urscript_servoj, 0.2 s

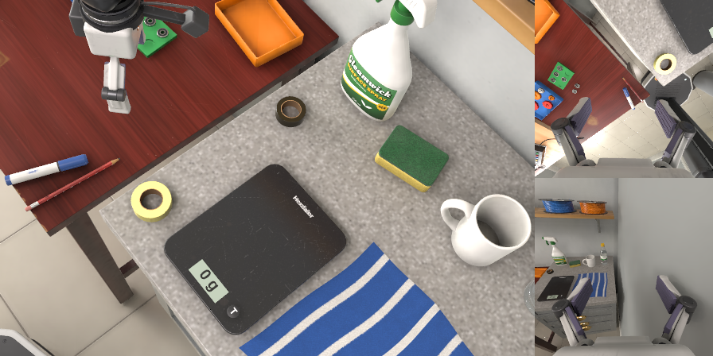R joints 163 24 122 116 -37 17, 605 -217 453, 79 58 -21, 60 -79 9, 96. L joints 170 78 116 -84 -76 27, 401 509 161, 0 0 -100, 0 -100 0, 96. Torso joints 741. Camera 570 84 829, 3 41 -91, 99 9 8
servoj([2.8514, 0.4152, 2.1312, 2.0171, -0.6424, 0.2907]) # right
rq_move(0) # right
servoj([2.9706, 1.3599, 2.0316, -1.4584, -1.3261, 0.4649]) # left
rq_move(0) # left
set_torso([0.741])

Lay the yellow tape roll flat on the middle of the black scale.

servoj([2.8533, 0.4157, 2.1310, 2.0144, -0.6395, 0.2934]) # right
servoj([2.9662, 1.3556, 2.0297, -1.4547, -1.3212, 0.4629]) # left
